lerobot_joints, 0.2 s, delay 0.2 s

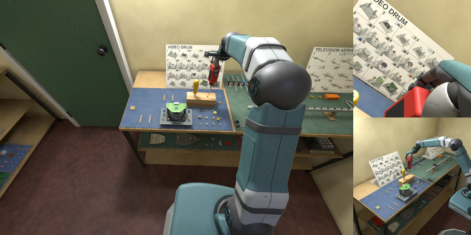R joints -8 30 78 35 6, 719 108 262, -1 7 -100, 100 5 0, 34, tips -1 19 122, 22 65 125, 5 73 126. Torso joints 571. Base. Head 10 53. Camera 14 186 729, 59 11 -80, 18 -98 0
{"j1.pos": -7.7, "j2.pos": 30.2, "j3.pos": 77.8, "j4.pos": 35.0, "j5.pos": 6.3, "grip.pos": 36, "thumb_x.pos": -1.4, "thumb_y.pos": 19.5, "thumb_z.pos": 122.0, "index_x.pos": 22.0, "index_y.pos": 64.9, "index_z.pos": 124.6, "middle_x.pos": 5.3, "middle_y.pos": 72.8, "middle_z.pos": 126.3, "t1.pos": 571.4, "forward.pos": 0.0, "left.pos": 0.0, "turn_left.pos": 0.0, "pan.pos": 10.1, "tilt.pos": 52.9}

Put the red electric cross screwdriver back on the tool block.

{"j1.pos": -7.9, "j2.pos": 30.0, "j3.pos": 79.7, "j4.pos": 32.8, "j5.pos": 7.2, "grip.pos": 20, "thumb_x.pos": 5.4, "thumb_y.pos": 45.3, "thumb_z.pos": 116.2, "index_x.pos": 20.0, "index_y.pos": 50.5, "index_z.pos": 119.8, "middle_x.pos": 4.0, "middle_y.pos": 60.6, "middle_z.pos": 122.8, "t1.pos": 571.5, "forward.pos": 0.0, "left.pos": 0.0, "turn_left.pos": 0.0, "pan.pos": 10.0, "tilt.pos": 52.9}
